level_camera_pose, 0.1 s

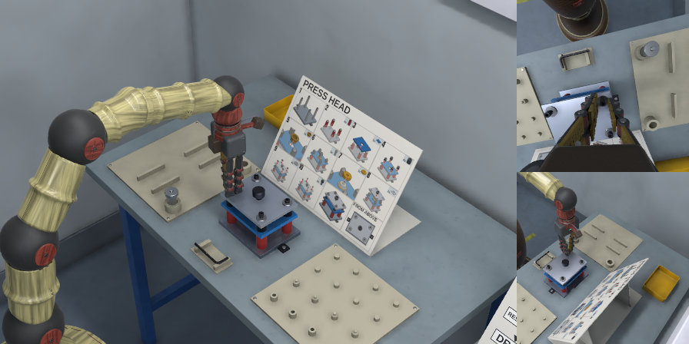R -86 1341 1512, 0 100 -1, -50 0 87, 21. Base. Camera 1470, -1 65 76, 100 1 0
R479835628500600499450500587021 B500500500

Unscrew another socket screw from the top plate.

R479835628500600499480501598021
